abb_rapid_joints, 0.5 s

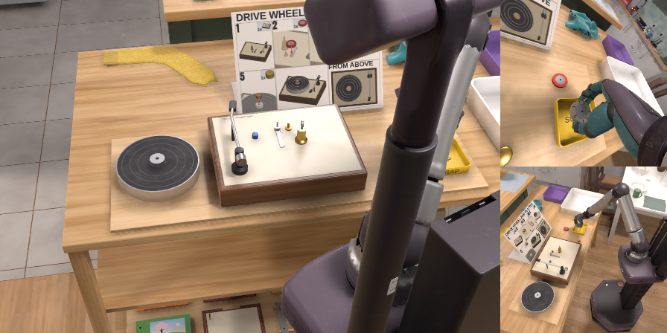R joints 54 44 0 100 10 0 -9, 402 -451 91, 0 1 -100, 58 -82 -1, 43, tips 15 17 124, 24 74 126, 6 76 125, -10 43 56, -22 42 51. Torso joints 710. Base. Camera -392 533 1112, 63 -36 -69, -50 -87 0
MoveAbsJ [54.3,43.6,-0.1,99.5,9.7,0.1,-9.2], vmax, fine, tool0;
g_MoveTo 42.8;
Set_thumb [15.4,17.2,124.4];
Set_index [23.9,74.5,125.6];
Set_middle [6.3,75.6,125.2];
Set_ring [-10.0,43.3,55.6];
Set_little [-21.9,42.0,51.0];
Set_torso [710.5];
Set_base [0.0,0.0,0.0];

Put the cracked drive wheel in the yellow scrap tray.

MoveAbsJ [58.6,46.2,1.7,97.4,8.3,-0.7,-10.4], vmax, fine, tool0;
g_MoveTo 28.0;
Set_thumb [15.9,31.2,122.3];
Set_index [23.6,68.5,124.6];
Set_middle [6.3,68.3,123.5];
Set_ring [-10.2,43.6,55.3];
Set_little [-21.2,41.2,51.0];
Set_base [0.1,-0.1,0.0];
